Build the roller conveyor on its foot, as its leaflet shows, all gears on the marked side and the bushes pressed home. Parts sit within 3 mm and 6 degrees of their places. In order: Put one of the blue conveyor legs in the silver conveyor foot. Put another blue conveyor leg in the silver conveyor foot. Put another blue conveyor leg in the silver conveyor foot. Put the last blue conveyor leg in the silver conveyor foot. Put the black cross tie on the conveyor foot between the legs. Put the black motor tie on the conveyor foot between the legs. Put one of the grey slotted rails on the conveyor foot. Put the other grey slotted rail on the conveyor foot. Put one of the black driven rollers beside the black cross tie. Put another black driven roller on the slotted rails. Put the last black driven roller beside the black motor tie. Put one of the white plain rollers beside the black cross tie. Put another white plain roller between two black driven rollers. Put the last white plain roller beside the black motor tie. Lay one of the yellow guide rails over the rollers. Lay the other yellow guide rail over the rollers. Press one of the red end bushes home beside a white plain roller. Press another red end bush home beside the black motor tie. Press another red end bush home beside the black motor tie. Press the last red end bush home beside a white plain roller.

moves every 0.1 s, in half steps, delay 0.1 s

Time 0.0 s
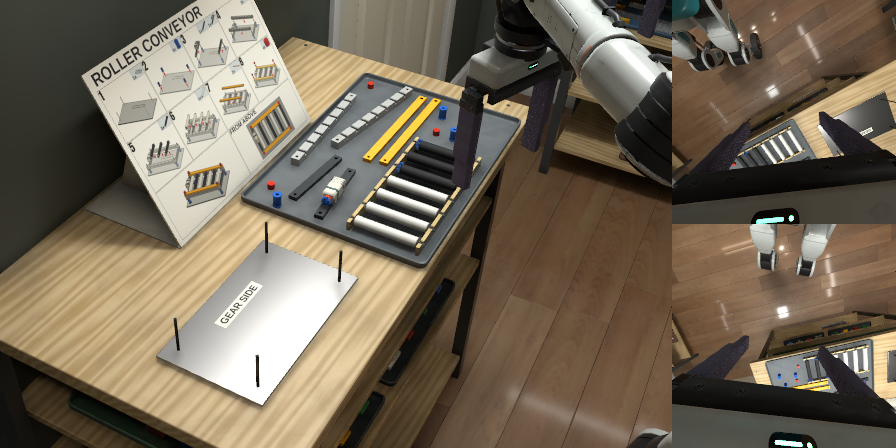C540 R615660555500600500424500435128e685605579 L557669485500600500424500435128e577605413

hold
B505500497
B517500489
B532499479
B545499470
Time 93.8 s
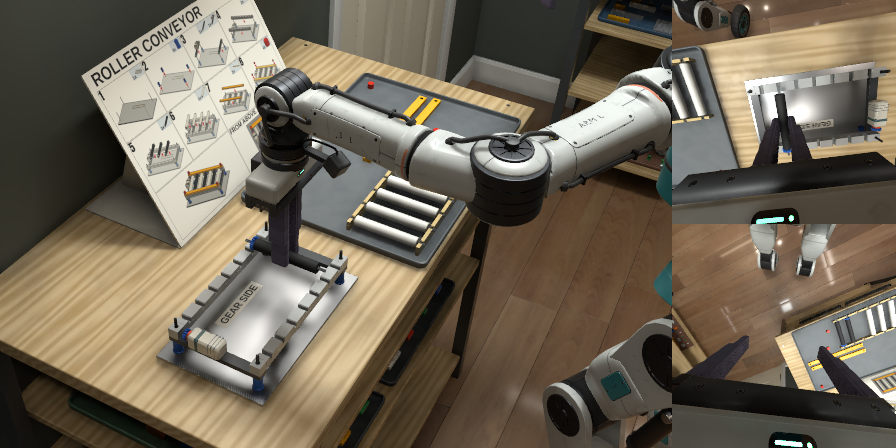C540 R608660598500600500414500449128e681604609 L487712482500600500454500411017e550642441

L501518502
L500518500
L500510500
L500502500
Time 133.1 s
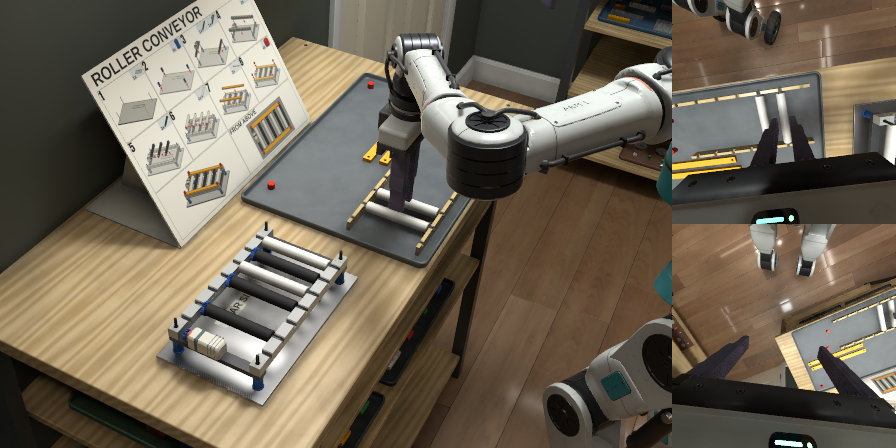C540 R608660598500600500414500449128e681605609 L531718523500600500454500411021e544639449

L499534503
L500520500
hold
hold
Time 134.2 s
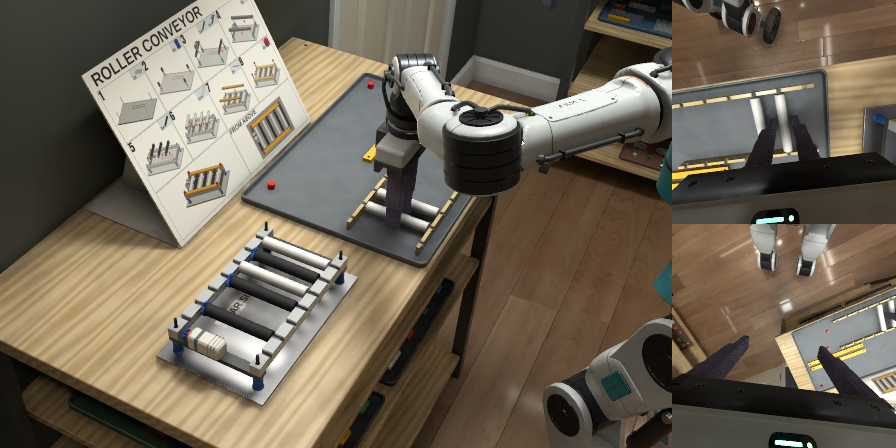C540 R608660598500600500414500449128e681605609 L531725523500600500454500411024e544640451

hold
hold
L500494500
L500486500
L500468500
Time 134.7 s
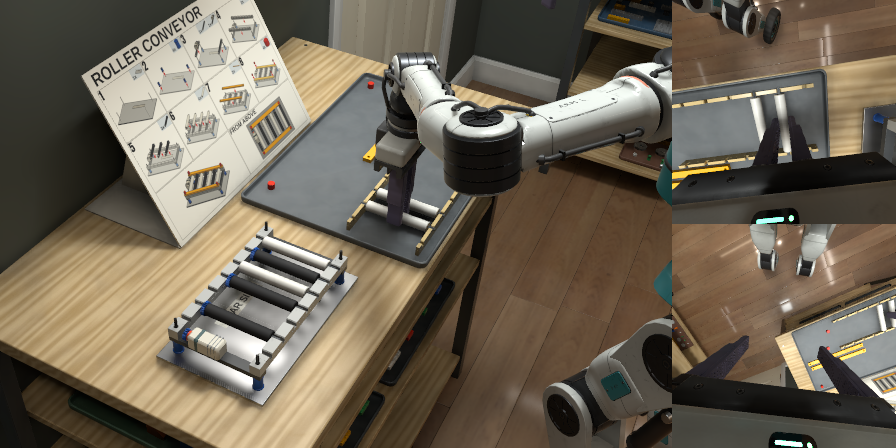C540 R608660598500600500414500449128e681605609 L531724523500600500454500411017e544640451

L497446499
L484432482
L459430455
L438446430e530512458
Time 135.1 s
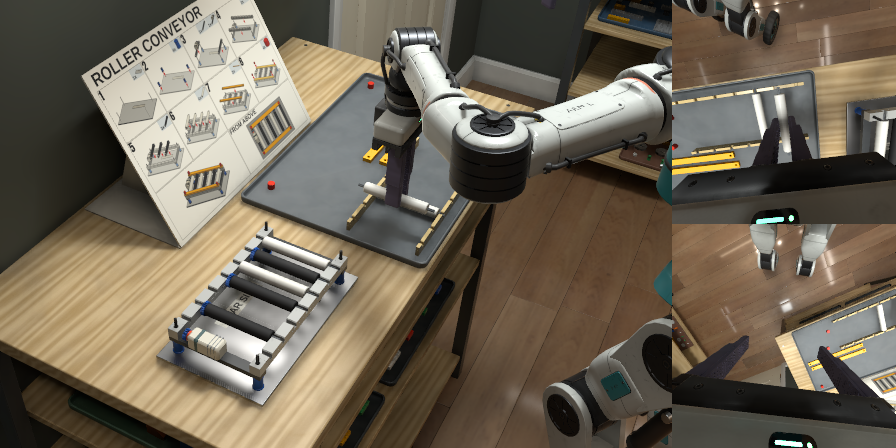C540 R608660598500600500414500449128e681605609 L528712520500600501453500412017e545639448

L423472414e530514458
L416490408e526510466
L415496404e524508471
L413498405e515506482
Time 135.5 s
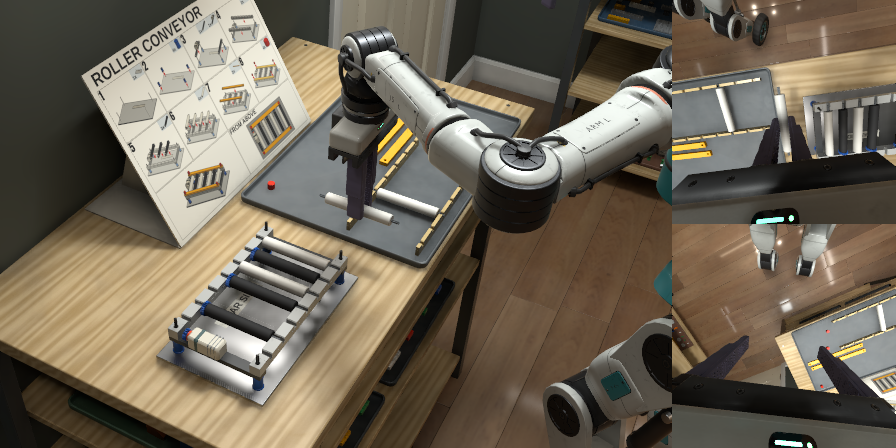C540 R608660598500600500414500449128e681605609 L512706501501600501454501411017e552642439

L413500405e508502491
L413502405e503500497
L413502405e496498506
L416502408e488496515
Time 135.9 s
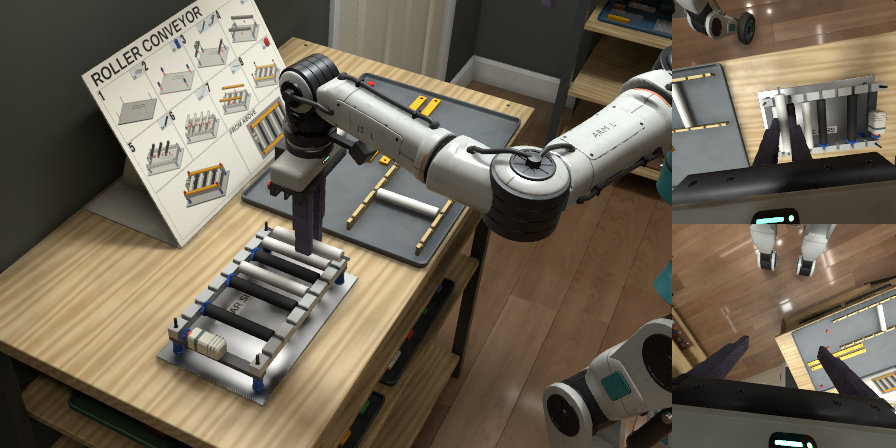C540 R608660598500600500414500449128e681605609 L491705477501600501454502411017e554642437

L421502415
L435502431
L455500454
L475500475
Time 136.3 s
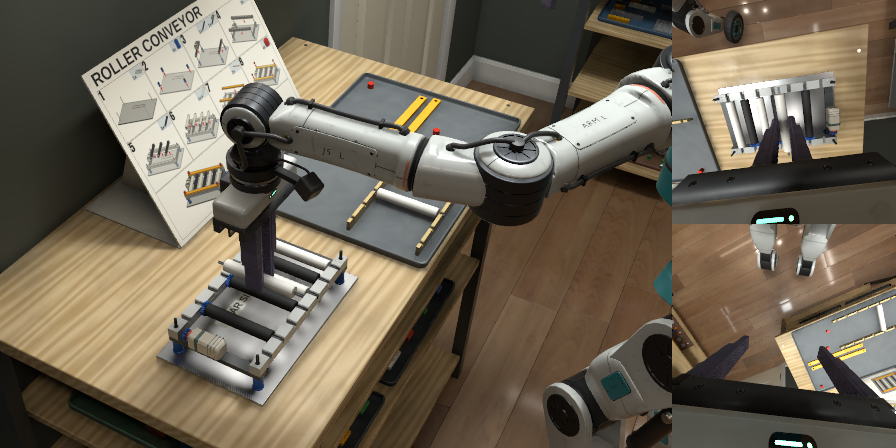C540 R608660598500600500414500449128e681605609 L478706463501600501454502411017e550641441

L489500491
hold
hold
L500500500
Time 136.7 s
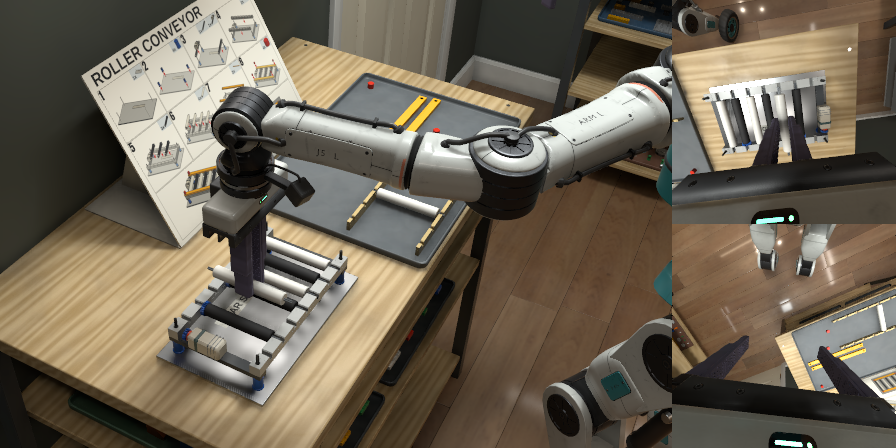C540 R608660598500600500414500449128e681605609 L476706461500600500454500411017e549640443

hold
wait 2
L500514500
L500528500
L500532500
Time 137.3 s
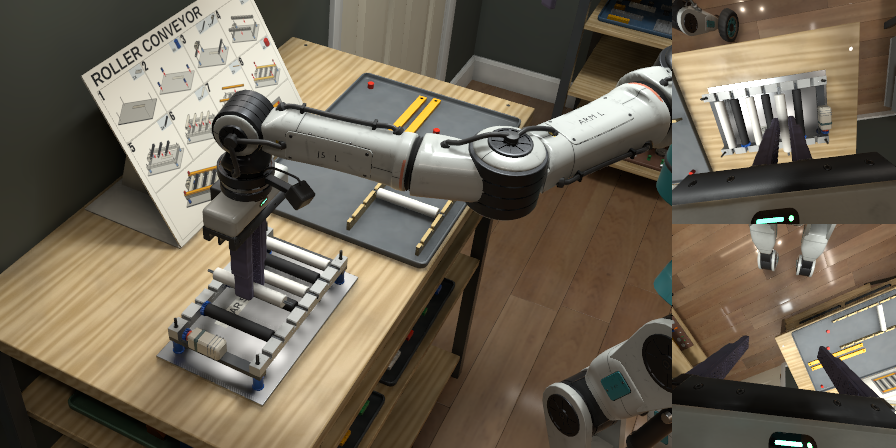C540 R608660598500600500414500449128e681605609 L476708461500600500454500411017e549640443

L500530500
L500524500
L500518500
L500516500
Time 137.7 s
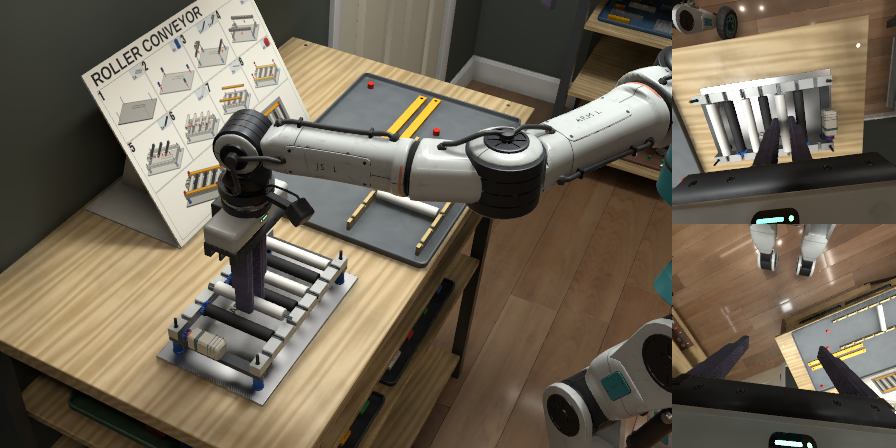C540 R608660598500600500414500449128e681605609 L476714461500600500454500411017e549641443

L500516500
L500510500
hold
L500500500
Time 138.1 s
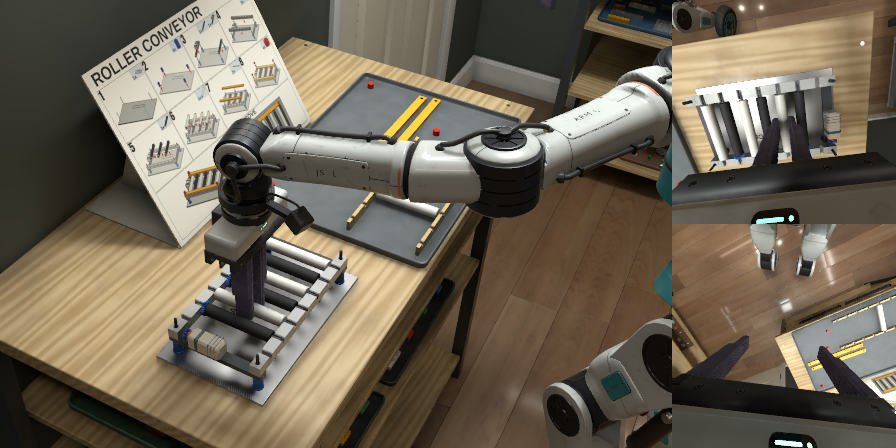C540 R608660598500600500414500449128e681605609 L476716461500600500454500411017e548641443

hold
L500500500500500500510
L500500500500500500504
hold
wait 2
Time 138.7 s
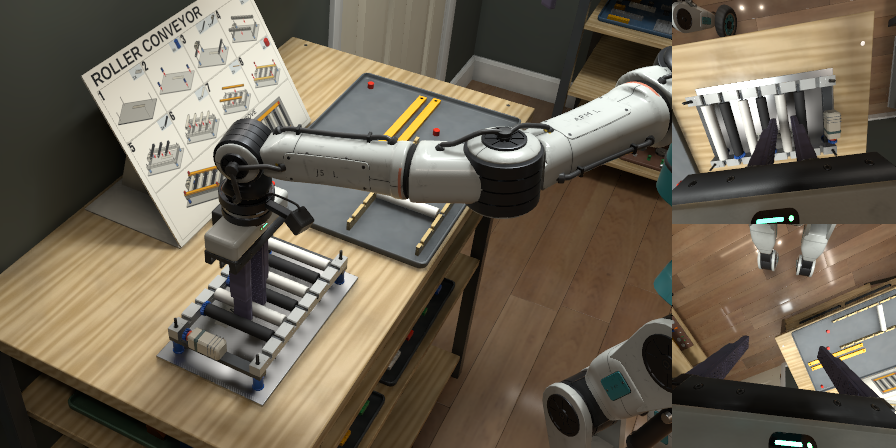C540 R608660598500600500414500449128e681605609 L476716461500600500454500411025e548641443

hold
L500498500
L500484500
L506468504
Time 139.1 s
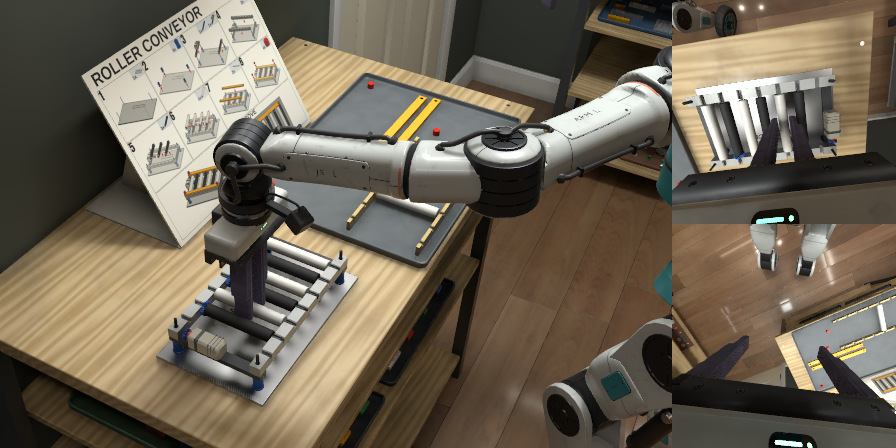C540 R608660598500600500414500449128e681605609 L476716461500600500454500411021e549641443

L528456526
L551452552
L573468573e529512467
L586490585e525514473
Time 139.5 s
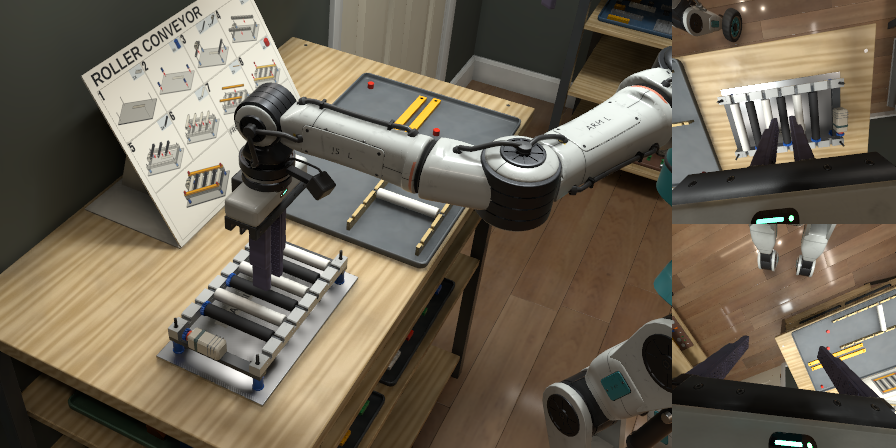C540 R608660598500600500414500449128e681605609 L486706471499600500454500411021e553642437

L592502591e517508482
L594504591e509506490
L594504591
L595506593
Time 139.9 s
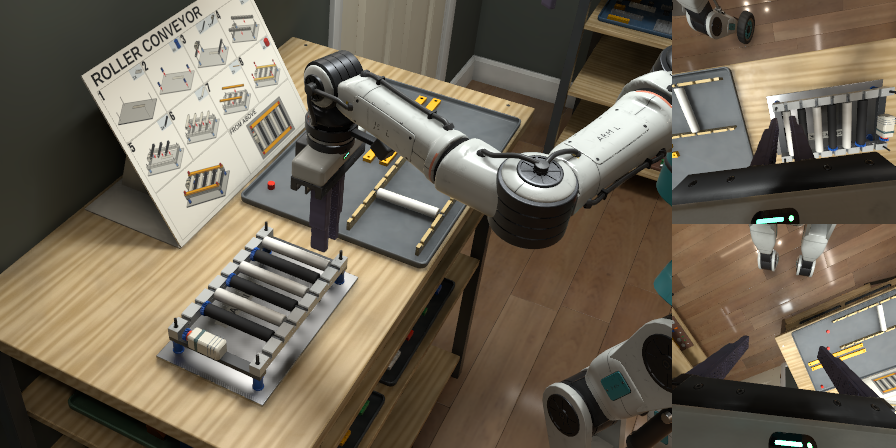C540 R608660598500600500414500449128e681605609 L503706489499600500454499411021e556643434

L596510592
L595512593
L594516591
L593520589
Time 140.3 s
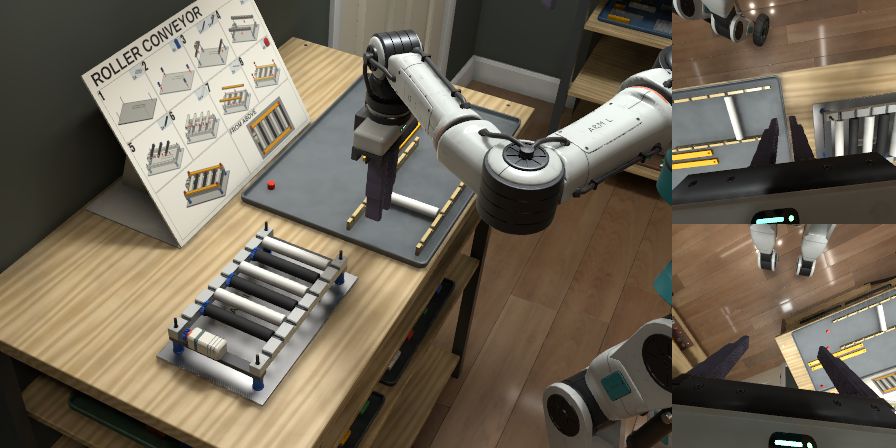C540 R608660598500600500414500449128e681605609 L524708509499600500454499411021e553641438

L588528584
L576532576
L556530553
L534524531
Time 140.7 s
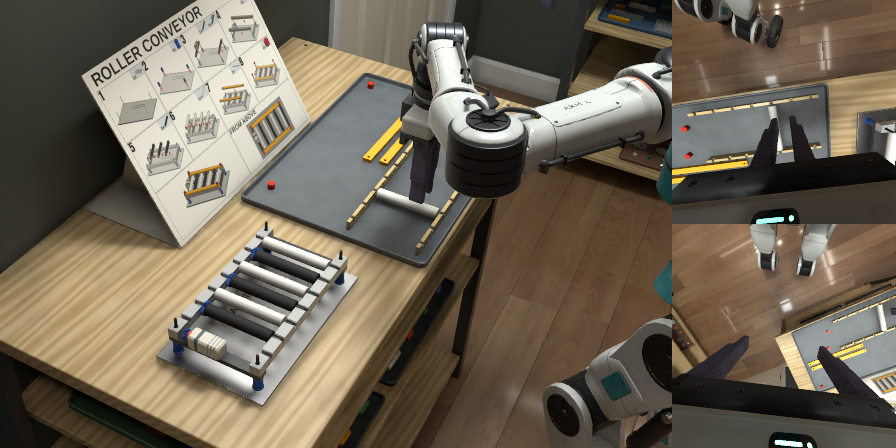C540 R608660598500600500414500449128e681605609 L541714526499600500453499411021e544639450

L515514514
L506506504
hold
hold
hold
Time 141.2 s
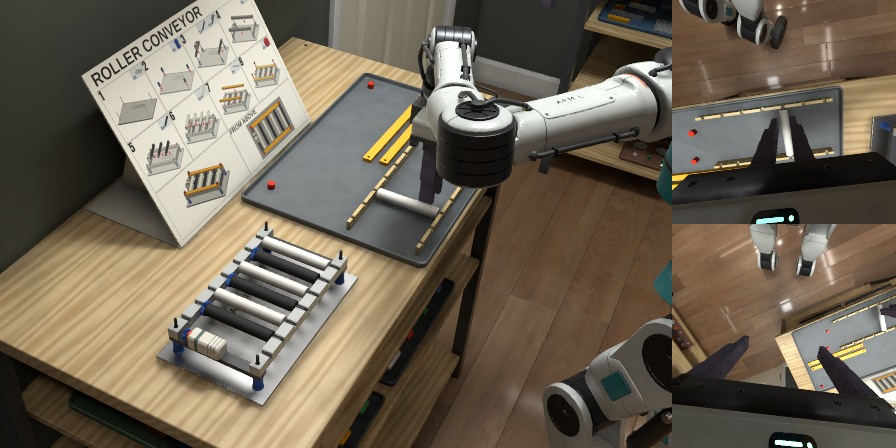C540 R608660598500600500414500449128e681605609 L544716528500600500454500411021e542639454

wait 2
L496516501500500500509
L494532502
L497538499
L499536498
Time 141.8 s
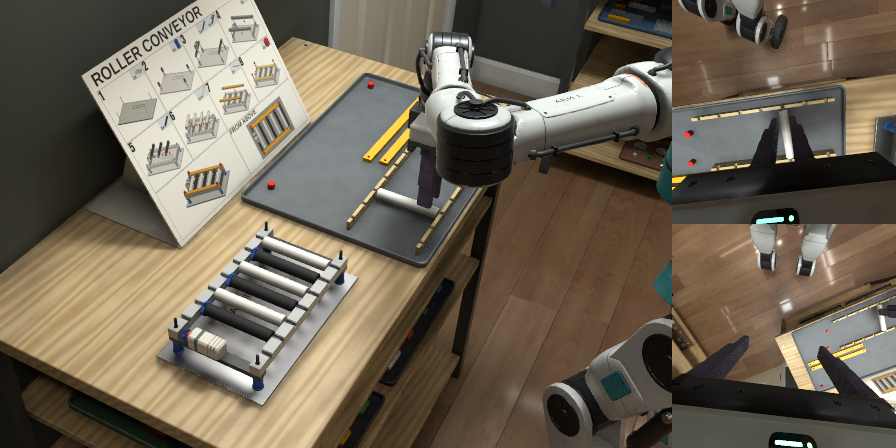C540 R608660598500600500414500449128e681605609 L543720529500600500454500411021e542639455

L500522500
hold
hold
hold
